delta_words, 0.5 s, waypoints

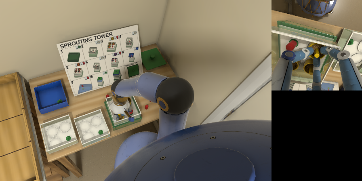R 1 965 415, 0 100 0, -99 0 -12, 19, tips 0 -17 146, 16 9 147, -15 9 147. Base. Camera 1047, 7 86 50, 100 -9 0

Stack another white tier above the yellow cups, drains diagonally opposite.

R up 32 open 1i500500500m500500500
